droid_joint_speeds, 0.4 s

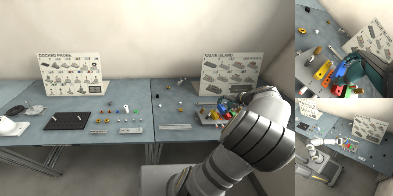R joints 40 9 -11 100 39 53 -71, 405 -278 93, 0 0 -100, 100 1 0, 51, tips 13 7 105, 18 70 105, 4 71 105. Torso joints 425. Base. Camera 21 155 551, 72 -2 -69, -3 -100 0

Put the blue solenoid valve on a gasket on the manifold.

[0.02, 0.03, -0.01, 0.03, 0.04, -0.03, -0.08, 0.55, 0.000, 0.000, 0.000, 0.000, 0.000, 0.000, 0.000, 0.000, 0.000, 0.000, 0.000, 0.000, 0.000]
